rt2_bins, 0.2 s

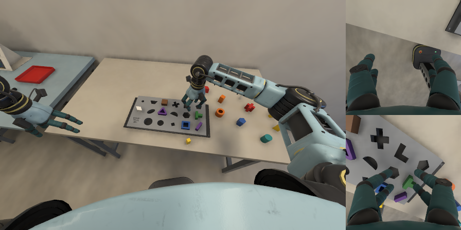R 488 -159 83, 1 1 -100, 28 -96 0, 43, tips 19 -29 131, 19 30 131, -19 29 131, -19 -29 131. L 378 399 164, 0 0 -100, 0 -100 0, 112, tips 19 66 131, 19 -66 131, -19 -66 131, -19 66 131. Base. Camera 124 -8 561, 55 -7 -83, -13 -99 0

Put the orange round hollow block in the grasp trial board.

0 123 83 128 128 128 130 157 128 128 128 128 128 128 128 128 128 128 128 128 128 128 128 128 128 128 0 128 128 128 128 128 128 128 128 128 128 128 128 128 128 128
